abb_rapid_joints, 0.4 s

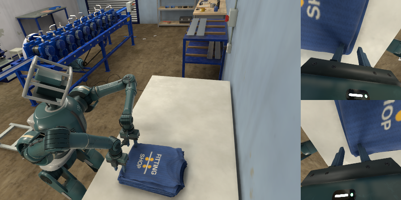R joints 130 12 -141 114 -59 44 161, 391 -87 888, 2 0 -100, 100 -2 2, 41. L joints 103 32 -109 114 -86 74 -11, 397 93 888, 3 0 -100, -100 1 -3, 41. Torso joints 344. Base. Camera 787 -660 1817, -25 77 -58, 96 26 -7
T_ROB_R: MoveAbsJ [130.3,11.9,-141.1,113.7,-58.8,43.6,160.8], vmax, fine, tool0;
T_ROB_R: g_MoveTo 40.9;
T_ROB_L: MoveAbsJ [103.0,31.5,-109.1,113.7,-86.3,74.0,-10.7], vmax, fine, tool0;
T_ROB_L: g_MoveTo 40.7;
Set_torso [344.0];
Set_base [0.0,0.0,0.0];

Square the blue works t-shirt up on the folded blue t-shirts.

T_ROB_R: MoveAbsJ [132.8,14.5,-138.3,113.4,-54.9,48.6,157.7], vmax, fine, tool0;
T_ROB_L: MoveAbsJ [105.3,31.9,-106.6,113.2,-81.7,77.2,-12.2], vmax, fine, tool0;
